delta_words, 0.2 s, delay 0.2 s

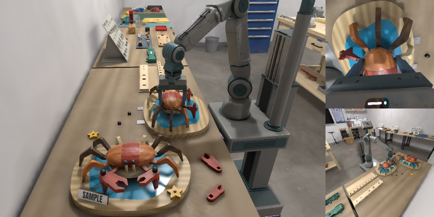R 43 507 924, 0 100 3, -100 0 0, 90. Base. Camera 593, 0 50 86, 100 0 0

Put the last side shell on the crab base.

R right 0 tipaway 0 open 14 B500500500
